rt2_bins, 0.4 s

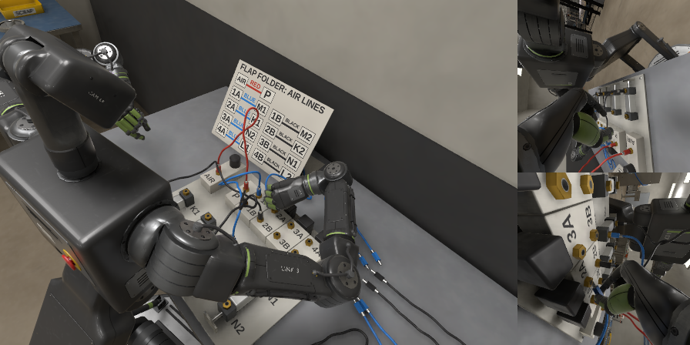R 427 -130 74, 14 75 -64, -98 18 0, 0, tips 19 38 123, 16 57 125, 7 45 63, -10 43 56, -22 42 51. L 292 237 211, 31 -53 -79, 86 50 0, 13, tips 15 -27 124, 15 -67 125, 6 -44 74, -10 -41 66, -21 -39 60. Base. Camera -120 -462 826, 58 40 -71, 61 -79 6

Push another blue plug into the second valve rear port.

0 128 128 128 128 128 128 255 128 128 127 128 127 127 128 128 128 128 128 128 128 128 128 128 128 128 128 128 128 221 128 128 128 128 128 128 128 128 128 128 128 128 128 128 128 128 128 128
